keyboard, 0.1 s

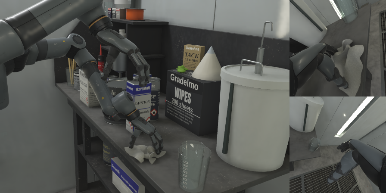R -50 196 796, 0 100 0, 96 0 -27, 96, tips 17 -13 122, 29 106 124, 6 107 125, -18 107 121. L 20 584 1136, 2 100 0, -95 2 30, 96, tips 16 15 121, 29 -108 123, 6 -109 123, -18 -109 120. Camera 598, 1 30 95, 100 -3 0

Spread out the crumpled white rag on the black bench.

L> a2 s6 e4 thumb 1 1 0
